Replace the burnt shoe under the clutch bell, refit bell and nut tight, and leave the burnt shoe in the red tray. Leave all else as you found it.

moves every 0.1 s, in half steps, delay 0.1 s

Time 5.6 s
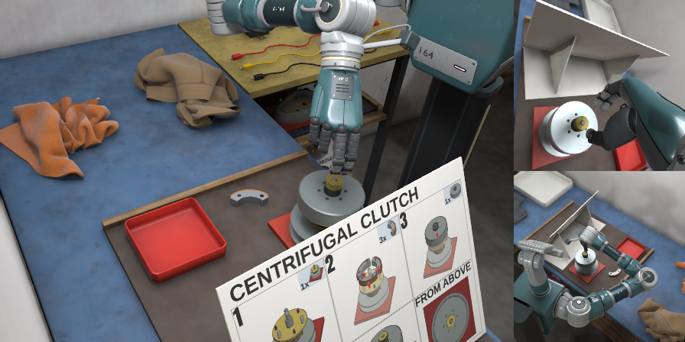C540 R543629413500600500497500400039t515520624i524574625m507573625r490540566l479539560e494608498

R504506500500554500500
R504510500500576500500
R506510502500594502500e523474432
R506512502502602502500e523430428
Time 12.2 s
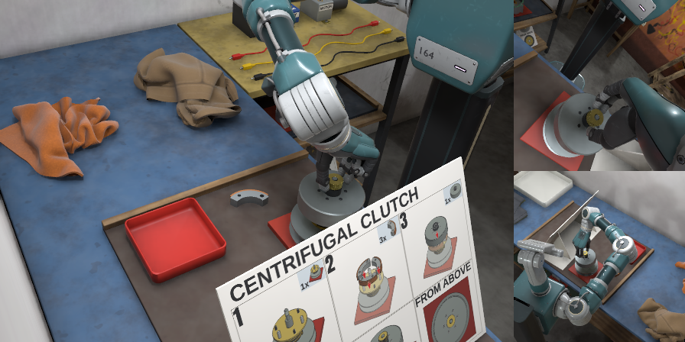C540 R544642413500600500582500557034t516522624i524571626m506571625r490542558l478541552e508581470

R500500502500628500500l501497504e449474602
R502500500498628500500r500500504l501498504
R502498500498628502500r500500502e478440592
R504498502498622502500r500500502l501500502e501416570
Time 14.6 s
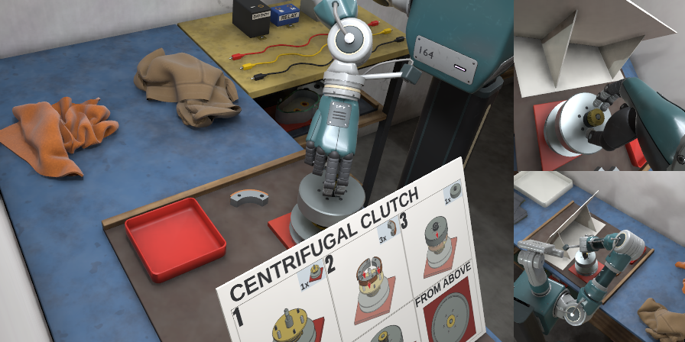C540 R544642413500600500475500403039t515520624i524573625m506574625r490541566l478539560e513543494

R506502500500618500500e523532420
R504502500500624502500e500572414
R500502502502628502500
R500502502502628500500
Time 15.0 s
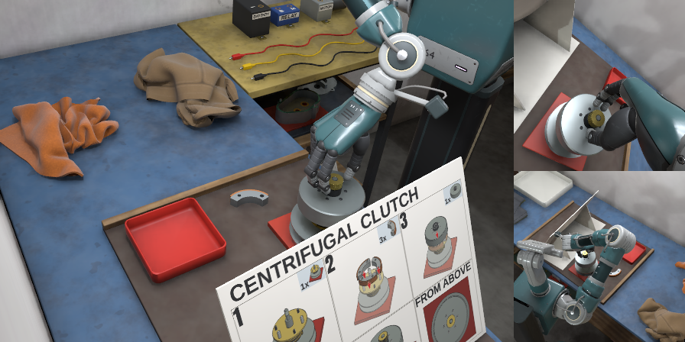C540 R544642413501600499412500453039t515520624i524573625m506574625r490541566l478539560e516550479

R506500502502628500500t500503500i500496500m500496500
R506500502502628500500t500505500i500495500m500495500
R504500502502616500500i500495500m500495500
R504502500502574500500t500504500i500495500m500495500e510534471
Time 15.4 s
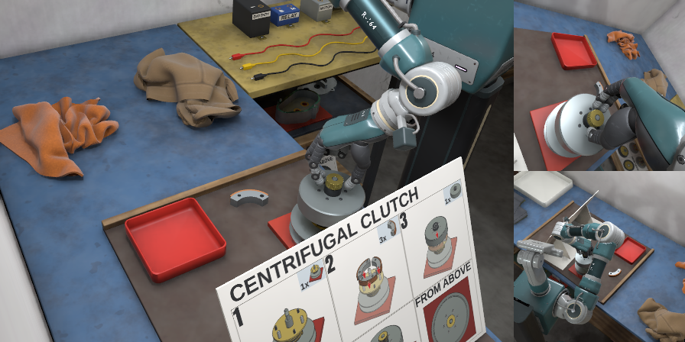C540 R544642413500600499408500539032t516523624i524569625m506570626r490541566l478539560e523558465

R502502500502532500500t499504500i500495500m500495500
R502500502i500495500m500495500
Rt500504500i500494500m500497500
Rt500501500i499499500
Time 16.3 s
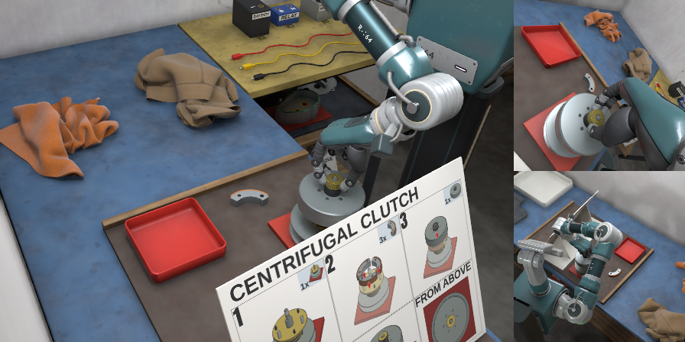C540 R544642413500600500412500548021t515528624i524564625m506564625r490540563l479539557e524561462

R502500502500374500500
R502500502500372500500r500500497l500500498e447478574
R502500502500372500500l500500498
R502498502500372500500r500501497l500500498e433500599
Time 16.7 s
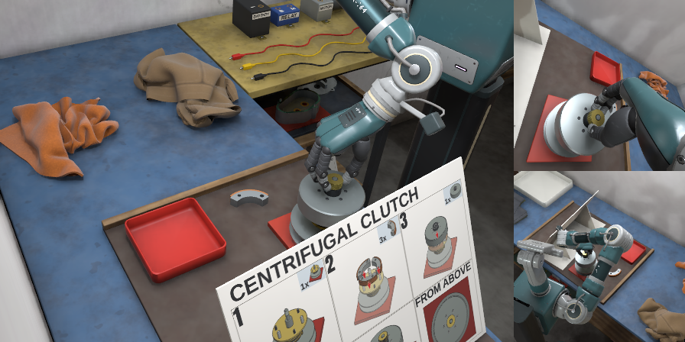C540 R544642413500600500407500463020t515528624i525563625m506564625r490540560l479540554e517557473

R502498502500374498500
R502498502500380498500e441518600
R502500502498388498500r500501498l500501499
R504500502500398500500e482494559
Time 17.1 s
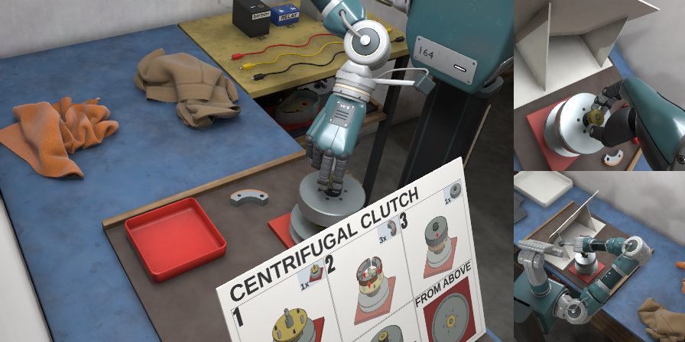C540 R544642413500600501468501405020t516528624i525563626m506564625r490541558l479540552e504558492

R502500502500416498500
R502498500500432498500
R502498500498440498500r500501499l500501499e479532517
R504498498500440498500e463576515
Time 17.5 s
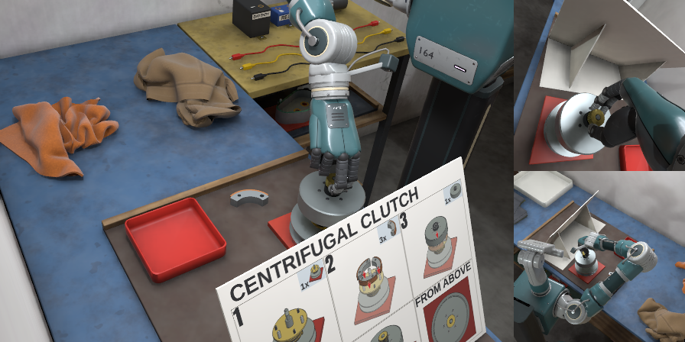C540 R544642413500600501519501402020t515529624i525563626m506564625r490542557l478541551e501557501

R504500498500434498500e453620513
R504500500500426500500e460638503
R502498500500422500500e477632486
R502500500500412500500e495618460
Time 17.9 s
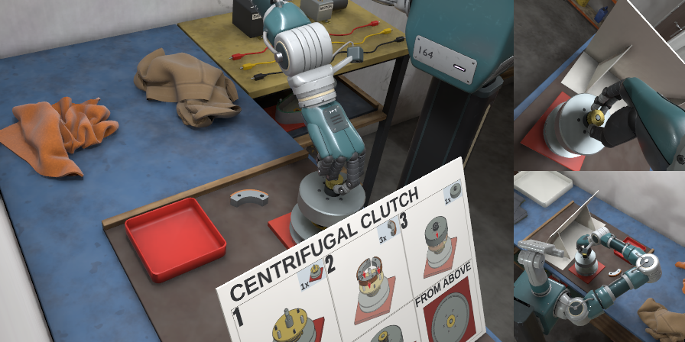C540 R544642413500600500566500425020t515528624i525563626m506564625r490543556l478542550e494577503

R502500500500396500500
R502498500500382500500
R502498500500374500500
R502500500500372500500e549500394
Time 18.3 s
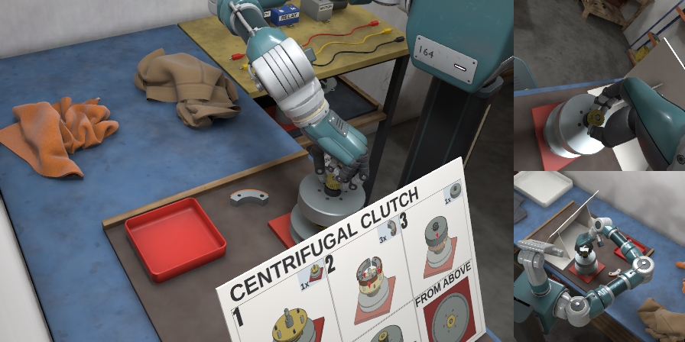C540 R544642413500600500599500489020t515528624i525563626m506564625r490543556l478542550e495595492

R504500500500370502500e559482396
R504500502500370502500e563476401
R504500500500372502500e566452413
R504500500500372502500e567420429
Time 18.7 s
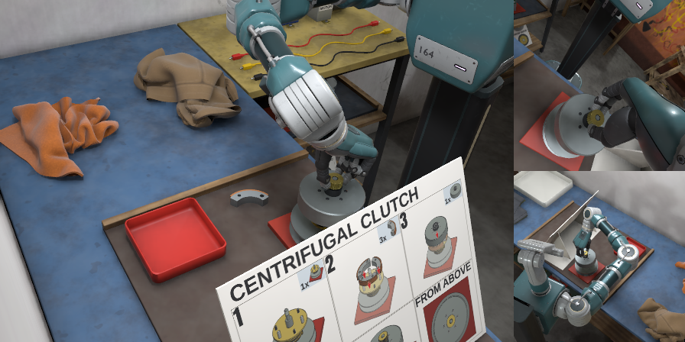C540 R544642413502600500571499571020t515528624i525563625m506563625r490543556l478542550e505594472

R502500500498372504500t501520494m499492497e564420441
R502500498500398504500t500510498i499495499m500496499e550438464
R502500498500444504500t499500500i500499500m501500500
R502500498500508504500t499499500i500501500m500501500
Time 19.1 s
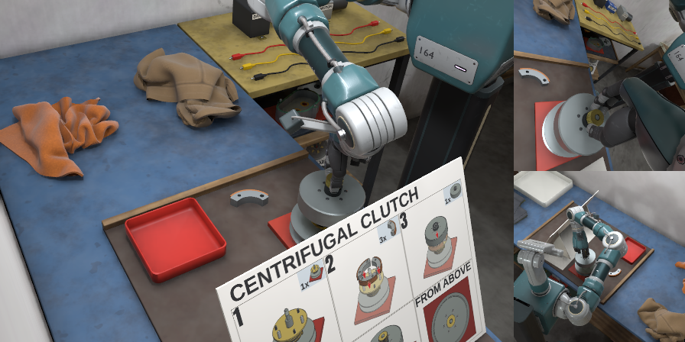C540 R544642413501600501502499600021t517528624i525564626m506564625r490543556l478542550e517580461

R500500500498570502500t499498500m500501500e481506515
R500502500498612502500t499498500i499501500m500502500
R498500500500626502500t500497500i499502500m500503500e450504554
R500500500500628502500t500493500i499509499m500509499r500500503l500499503
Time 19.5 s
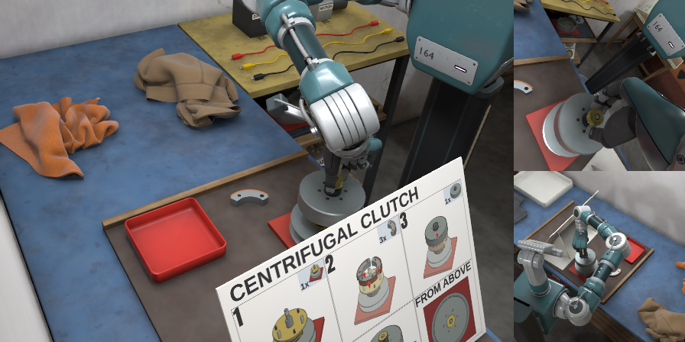C540 R544642413500600500550500587026t516525624i525566626m507566625r490543556l478542550e514580464

R500498500500628502500t499495500m500507500r500499504e441490580
R502500502500628500500r500498507l501498506
R502498502498628500500i500501500l500499503e449472602
R502498504498628500500r499501503
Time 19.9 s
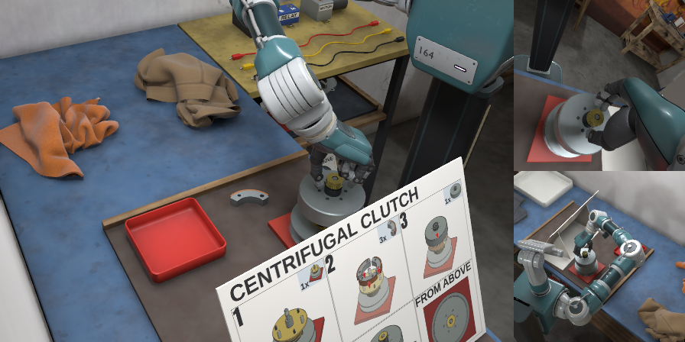C540 R544642413500600501599500515039t515520624i524575625m507573625r490541562l478540555e503579479

R502498502498628502500r500500502l500500502e478438594
R502500502498624500500r500500502e501414574
R504500500498614500500
R506498500498600500500r500499501l500500502e571356505
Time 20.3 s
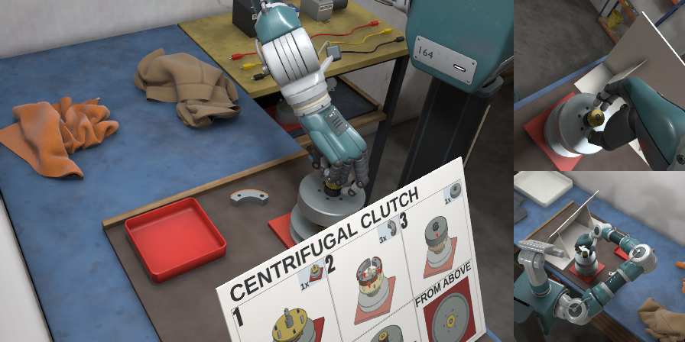C540 R544642413500600501575501434039t515520624i524574625m507574625r490541565l478540557e498567497

R504498500498568502500r500499501
R500498502498538504500l501500501
R500502504498520502500
R500500502498516500500
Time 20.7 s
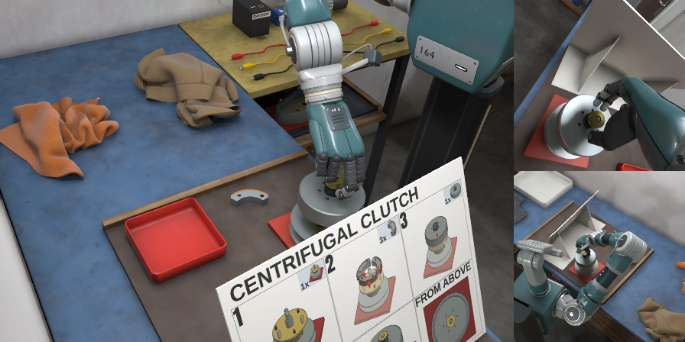C540 R544642413500600501541500409039t515520624i524574625m507574625r490540566l479540559e511544496

R502498502500514500500l500499501
R502498500500516502500
R502500500500516502500e537472483
R504500500500516502500e525482488
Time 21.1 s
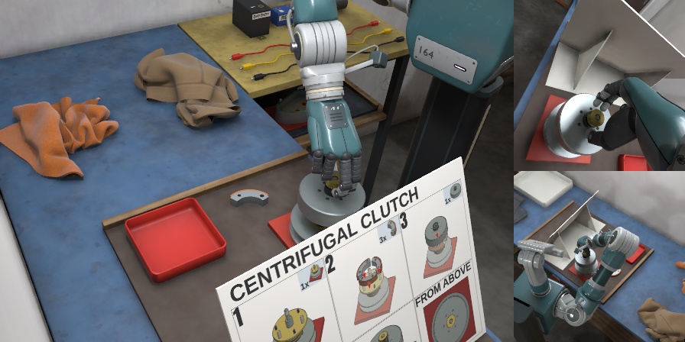C540 R544642413500600500530500405039t515520624i524574625m507574625r490540566l479539560e519537493

R502500502502516500500e512492495
R502500502500518500500e508496497
R504500502500518500500e496504502
R506500500500518500500
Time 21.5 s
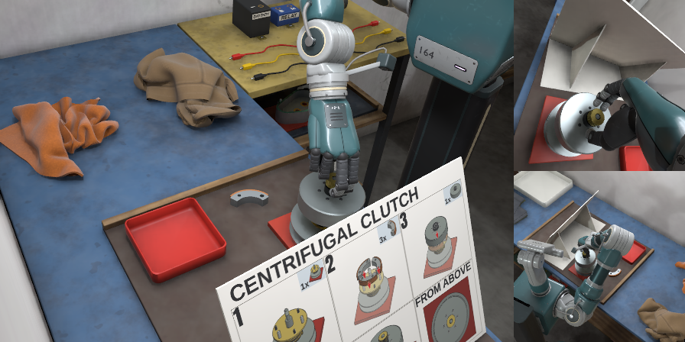C540 R544642413500600501521500402039t515520624i524574625m507574625r490540566l479539560e523534491

R504498498500518500500
R502500500500518500500e459532515
R502500500500522500500
R504500500500550502500
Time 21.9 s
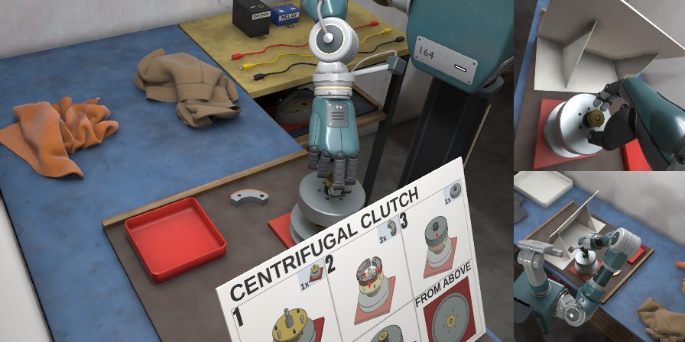C540 R544642413501600500507500400039t515520624i524574625m507574625r490540566l479539560e517538494

R504500500500580502500e490522477
R504498498498602502500
R504498498500612500500
R504500498500620500500e514544419
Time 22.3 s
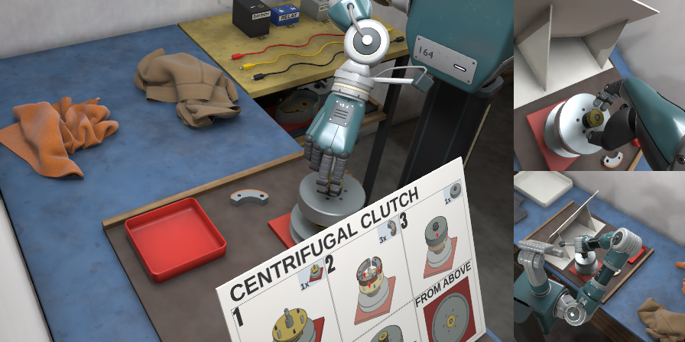C540 R544642413500600500452500412039t515520624i524574625m507574625r490540566l479539560e515543490

R502500500500626502500e498578414
R500504502502628500500
R504502502502628500500
R508500501502626500500t500505500i499495500m500495500
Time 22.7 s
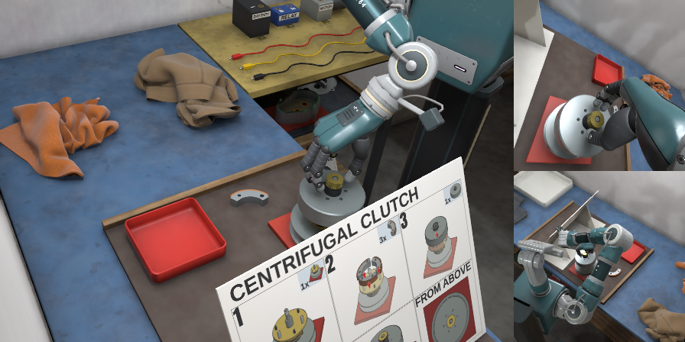C540 R543642413501600499402501481039t515520624i524574625m507574625r490540566l479539560e518554474

R508500501502626500500
R504500500504606500500t500505500i500495500m500495500
R504500500504562500500t500504500i500495500m500495500
R502500502502522500500t500504500i500495500m500495500
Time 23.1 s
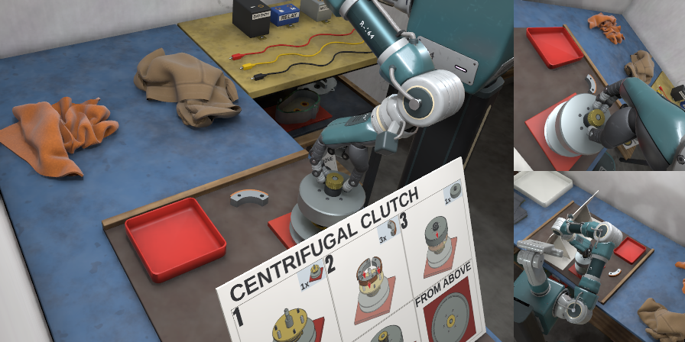C540 R544642413500600500417500556029t515525624i524568625m507569626r490540566l479539560e525560462

R504500502500504500500t500504500i500495500m500499500
Rt500504500i500500499
R504500500t500506498i499497499m500496498l500500499
Rt501512497i499493498m499491497r500500497l501500497
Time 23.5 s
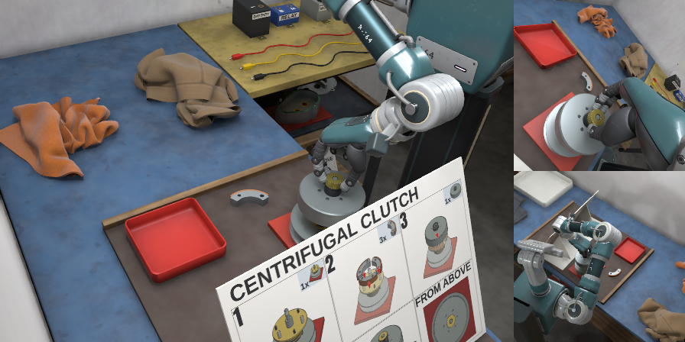C540 R544642413500600500420500560024t515528625i524566625m507568626r490540566l479539560e525561461

R502500502500494500500t501512496i499492498m499490497
R502500500500456500500t501513496i499492498r500500497l501501497
R502500500500408500500r500500497l501501497
R502498502498380500500t501514496i499492498r500500497
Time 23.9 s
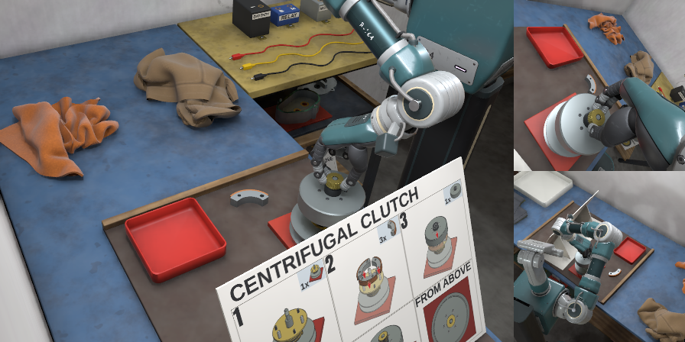C540 R544642413500600501410500543021t516529624i524565625m506565625r490540563l479539556e525561462

R502500502498374500500t501516496i499491498m500491497r500500497l500500498e452474565
R502500500500374500500t501518495r500500497l500500498
R502500500500372500500t501519494m500491496l500500498e436492589
R502500500500372500500i498491497r500501498l500501498
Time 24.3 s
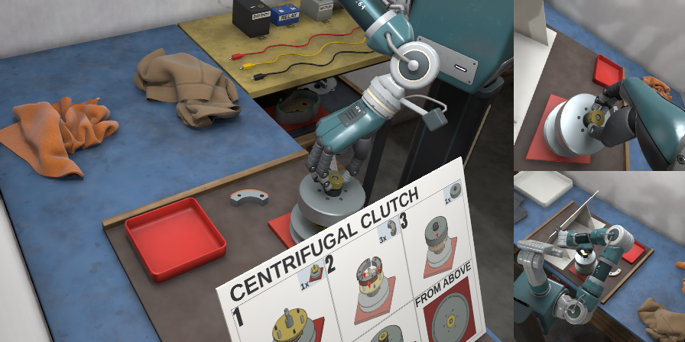C540 R544642413500600500410500457021t516529624i524564625m506564625r490540559l479540553e516556474

R502500502500374500500e433516605
R502500502500382500500
R502500502500390500500m500491497r499501499l500501499e462512581
R502500500500404498500e486492553
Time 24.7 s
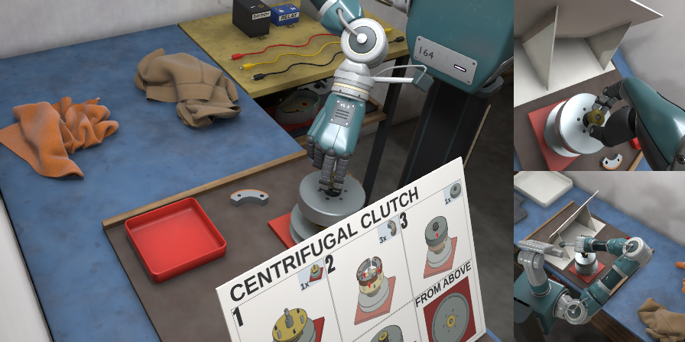C540 R544642413500600501464501407021t516529624i523564625m506564625r491541557l479541552e504558493

R502500500500422498500
R502500500500434498500t500518494r500502499
R502500498498440498500e471550518
R502500498498438500500e457592517
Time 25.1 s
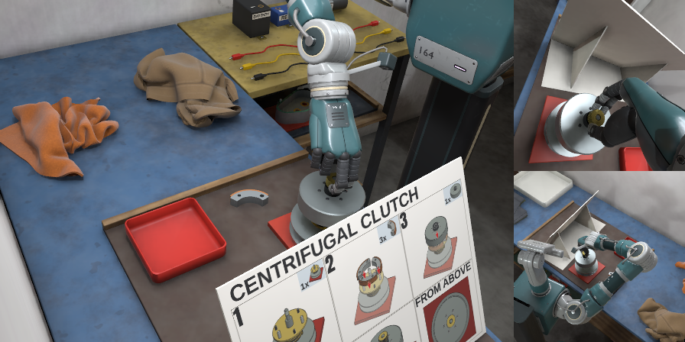C540 R544642413500600501527501404021t516529624i523564625m506564625r490542556l478541551e501557501

R502500500500432500500e453630511
R502500500500424500500e466636496
R502500500500420500500e481632481
R502500500500406500500e499612456
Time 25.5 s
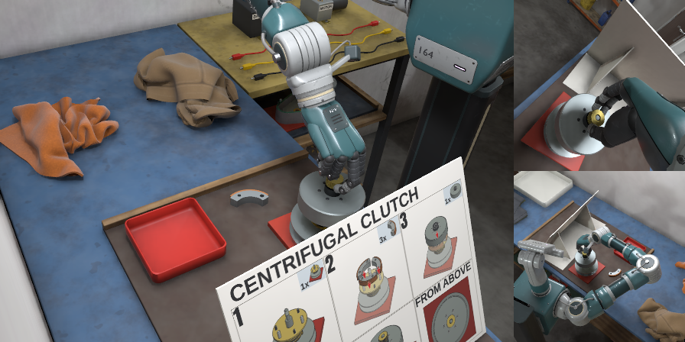C540 R544642413500600500569500428021t516528624i523564625m506564625r490543556l478541551e493579503

R502500500500390500500
R504500498500378500500
R504500500500374502500
R504500500502372502500e553494392
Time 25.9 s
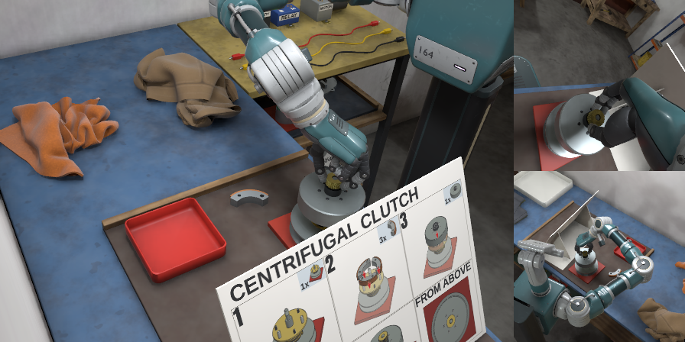C540 R544642413501600499600499495021t516528624i523564625m506564625r490543556l478541551e495596491

R504500500502370502500e561480396
R504498500500370502500t499519494e565464401
R504500500500370502500e566442417
R504500500500370504500e567420431
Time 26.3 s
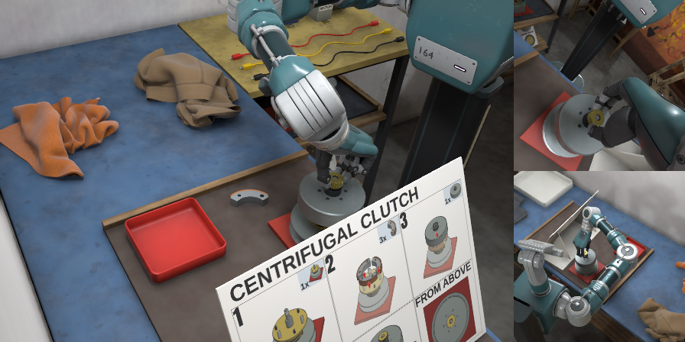C540 R544642413502600499567500575021t516528624i523564625m506564625r490543556l478541551e506593471

R504498500500374504500t499516495i499492498m500493497e564418445
R504498500502410504500t499507498i500497499m500497499
Rt500499500i499500500m500501500
R502500500500528504500i500501500e498498502
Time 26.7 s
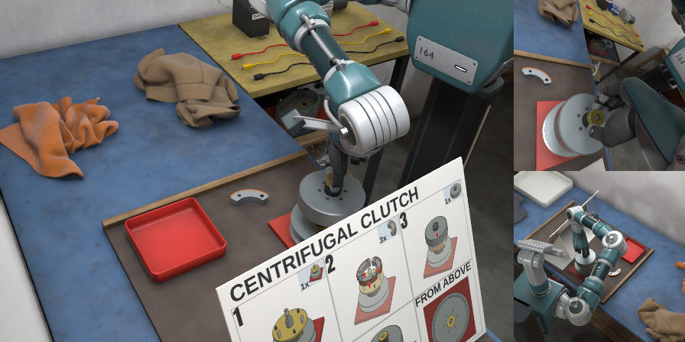C540 R544641413501600500501500600022t516528624i524565625m506564625r490543556l478541551e517580461

R502500500500584504500t499498500i500501500m500502500
R500498500500618502500t499498500i500502500m500502500e460508537
R500500500500628500500t500496500i499504500m500505500
R500498502500628502500t500493500i500507500m500507500r500500503l501498503e441498574
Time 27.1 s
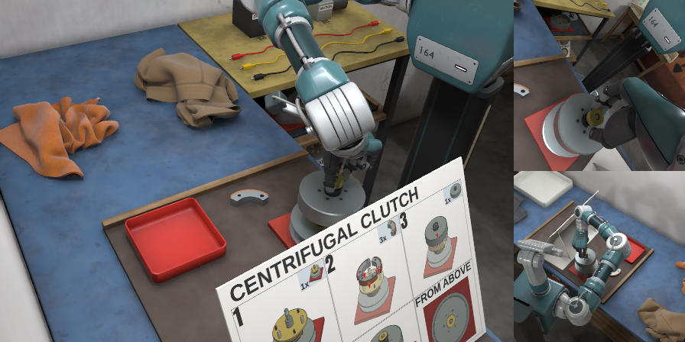C540 R544642413500600500555500583027t515525624i524567625m506567625r490543556l478541551e513580464

R502498502500628500500t500495500i500507500r500499504l500498505e440490588
R502498502500628500500i500503500r500498507l500499504e445478598
R502500502500628500500r500499504l500500502
R502500502500628502500r500500503l500500502e465458599
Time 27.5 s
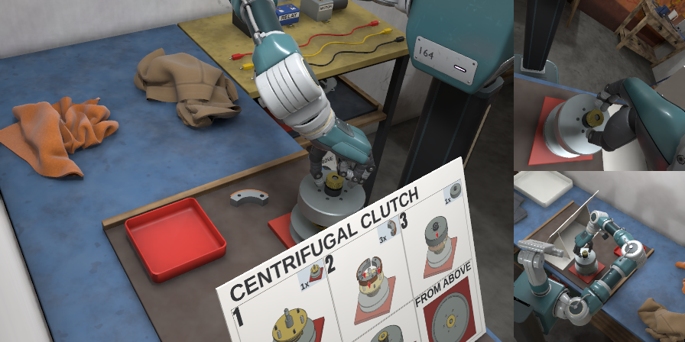C540 R544642413500600501600500509039t515520624i523574625m506573625r490541562l478540556e502578481

R502498500498628502500r500500502e484432589
R502498500498622502500r500500502e511404565
R506498500498612500500l501500502e546370531
R506498500498590500500r500499501
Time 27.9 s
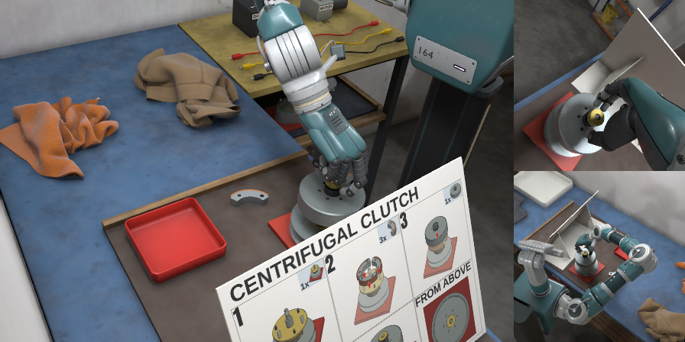C540 R544642413500600501571501430039t515520624i523574625m506573625r490541564l478539557e499566498

R504498502498558502500r500499501
R500500502498530502500r500499501l500500501
R500500502498518502500
R500500502500516502500
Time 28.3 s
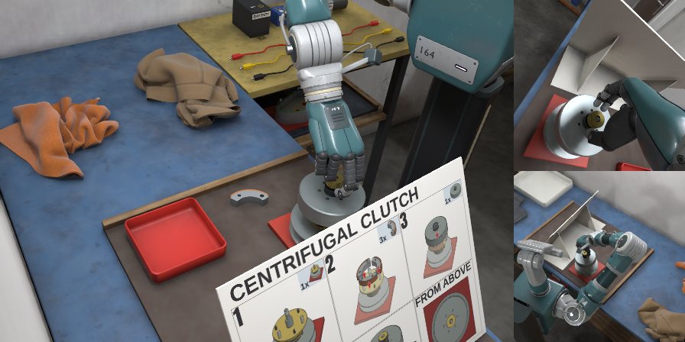C540 R544641413501600500540500408039t515520624i523574625m506573625r490540566l479539559e511544496

R504500502500516502500
R504498500500518502500
R502500500500518500500e531476488
R502500502500516500500e518488493
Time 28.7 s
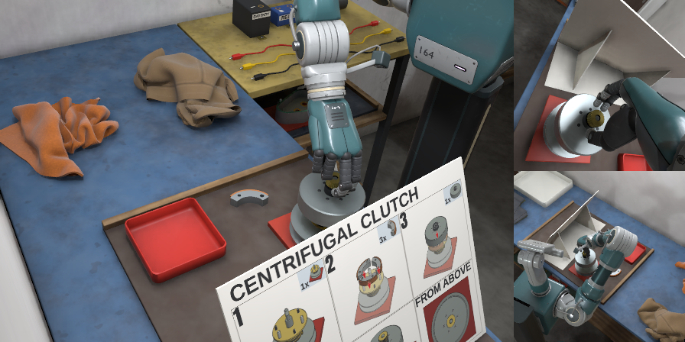C540 R544641413500600500528500404039t515520624i523574625m506573625r490540566l478539559e520536493

R500502502502516500500e508496497
R504500502500518500500e504498498
R506500500500518500500
R506498500498518500500
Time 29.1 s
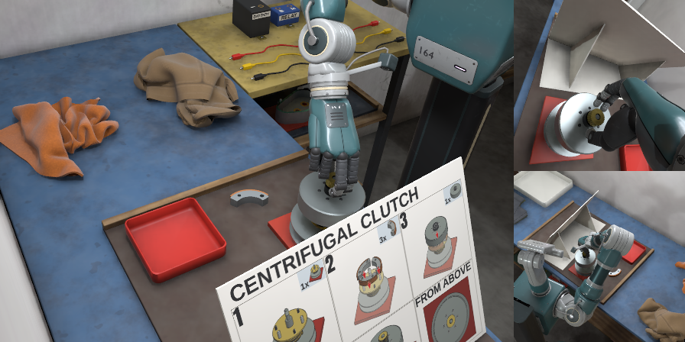C540 R544642413500600501518501402039t515520624i523574625m506573625r490540566l478539559e523534492

R502500500500518500500
R502500500500520500500
R504500500500542502500
R504500500500572502500
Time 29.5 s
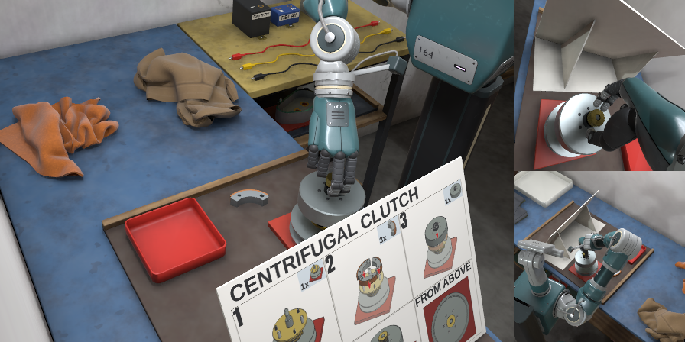C540 R544642413501600500503500400039t515520624i523574625m506573625r490540566l478539559e517539494

R502498498500596500500e509512459
R504498498500610500500
R504500498500618502500e523530420
R504502500500624502500e492580414
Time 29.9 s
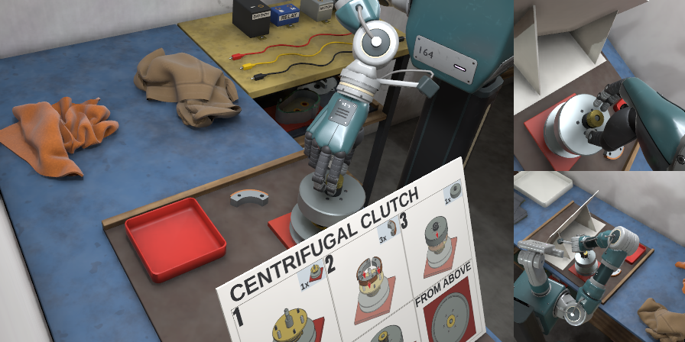C540 R544641413501600500440500420039t515520624i523574625m506573625r490540566l478539559e517542488

R500502502502628500500e496588414
R500502504502628500500
R506502502502628500500t500503500i500497500m501497500
R508500501502628502500t500504500i500495500m501495500e546530435
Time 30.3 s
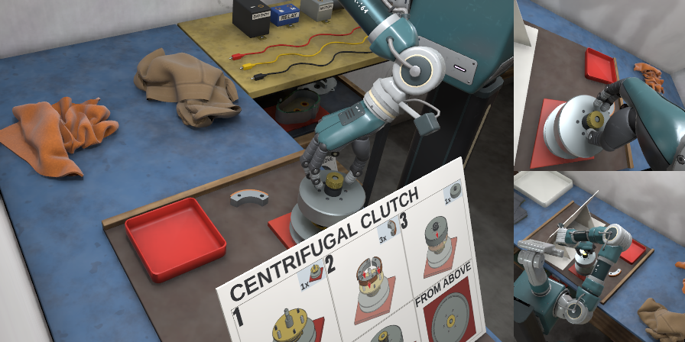C540 R543641413500600499400500496039t515520624i523573625m506573625r490540566l478539559e518556471

R506500500504616500500t500504500i500495500m500495500e537528449
R504500500502576500500t500504500i500495500m500495500
R504502500502532500500i500495500m500495500
Rt499503500i500495500m500497500
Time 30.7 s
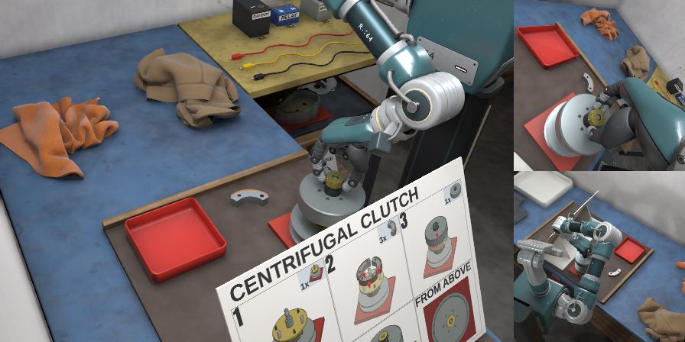C540 R544641413500600500418500557029t516524624i523568625m506568625r490540566l478539559e525561461

R504500502500500500500t499503501i500495500m500500499
Rt500504501i500500499
Rt500500499i500498500m500499500
Rt501507498i499494499m500495499r500500499l500500499
Rt501514495i499489497m499491497r500500497l501500497
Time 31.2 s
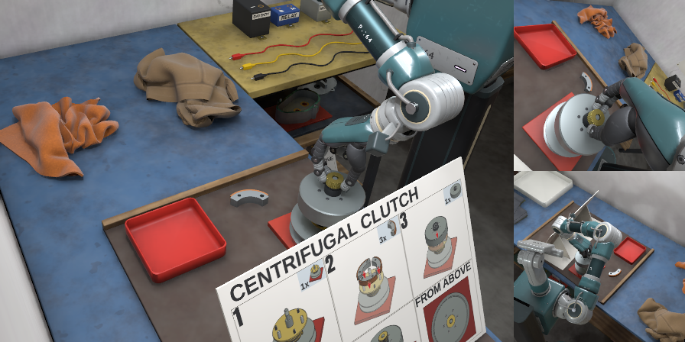C540 R544642413500600500420500559024t515527624i524566626m506567625r490540566l478539559e525561461

R502500500500488500500i499490497
R502500500500446500500t501513497m500494498r500500497l501501497
R502500500500402498500i498492498r500500497l501500498
R502498500500378500500t501513497m500494498l500500498e464470553
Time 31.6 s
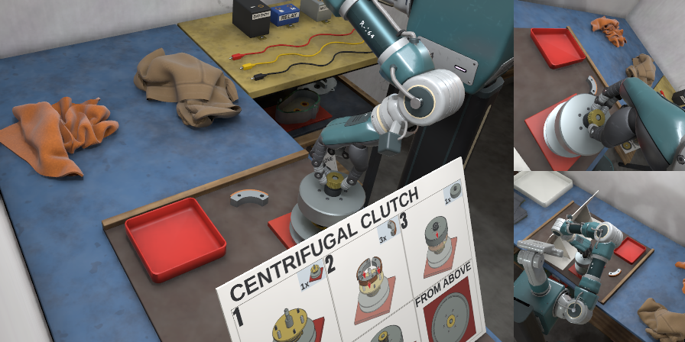C540 R544642413500600500408500539021t515528624i524564626m506565625r490540562l479540556e524560462

R502498500500372500500t502515495i498491497m500493497r500500497l500500498
R502498500500372500500t502518495i499490497m500492497l500500498e443482580
R502498500500374500500t502519494i499489496r500501497l500501498
R502498500498374500500l500501498e431508601
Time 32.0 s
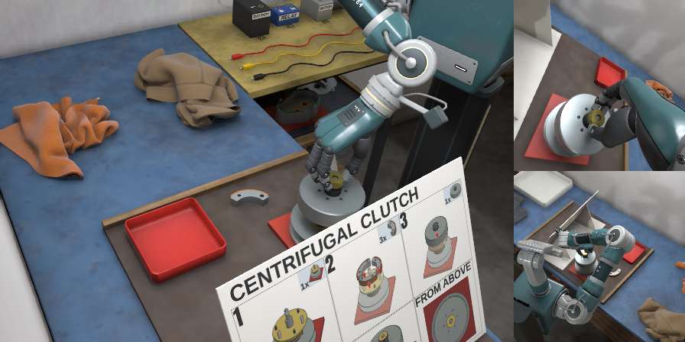C540 R544642413500600501412501453021t515528624i524563625m506564625r490540559l479540553e515556475

R502498500498376500500i498490497
R502498500500384500500r499501499l500501499e446518594
R502498500500394500500e467510572
R502498500500410498500e488490551
